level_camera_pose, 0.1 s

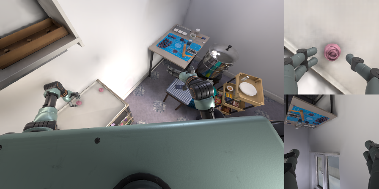R 237 459 404, -7 42 90, -100 0 -7, 126, tips 0 -75 146, 12 74 147, -12 74 147. L -561 760 301, 0 100 0, 9 0 -100, 56, tips 0 37 145, 12 -36 146, -12 -36 146. Base. Camera 1658, 0 90 44, 100 0 0
R559615351493542590400500493126t500500500i500500500m500500500 L360690325500600500509500400056t500500500i500500500m500500500 B500500500

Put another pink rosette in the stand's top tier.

L360696325500600500509500400058t500501500i500499500m500499500
